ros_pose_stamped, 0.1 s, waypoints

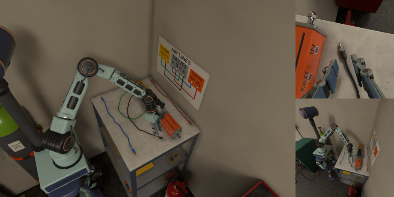R 559 -56 935, 14 -28 -95, -88 -47 1, 32. Base. Camera 132 -599 1947, 37 59 -72, 86 -51 2
pose: {position: {x: 0.5589, y: -0.0555, z: 0.9348}, orientation: {x: 0.847, y: -0.507, z: 0.133, w: 0.086}}
gripper: {position: 0.0316}
base: {forward: 0.0000, left: 0.0000, turn_left: 0.000}

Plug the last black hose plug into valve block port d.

pose: {position: {x: 0.5629, y: -0.0615, z: 0.9198}, orientation: {x: 0.847, y: -0.507, z: 0.133, w: 0.086}}
base: {forward: -0.0001, left: -0.0002, turn_left: 0.000}
